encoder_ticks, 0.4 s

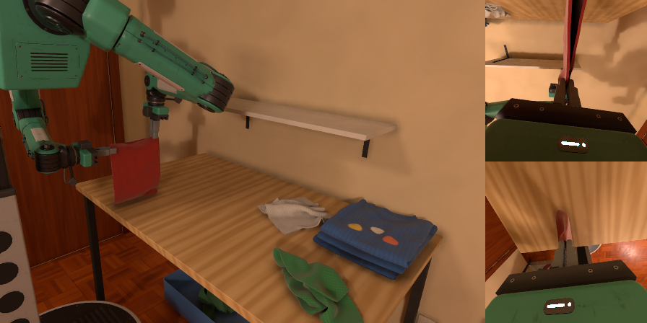R joints 59 16 -86 103 63 -87 86, 439 41 267, -6 8 -99, -1 -100 -8, 3. L joints 7 26 -100 109 -84 -98 -90, 269 49 234, 100 -1 -4, 1 99 14, 5. Torso joints 878. Base. Camera -230 -1058 584, 70 64 -32, 69 -72 4
2714,2233,1066,3222,2768,1055,3023,3,2127,2348,912,3291,1089,936,1023,5,878,0,0,2048

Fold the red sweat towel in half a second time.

2687,2318,1066,3261,2752,1110,2984,3,2123,2277,916,3212,1100,936,974,4,878,0,0,2048
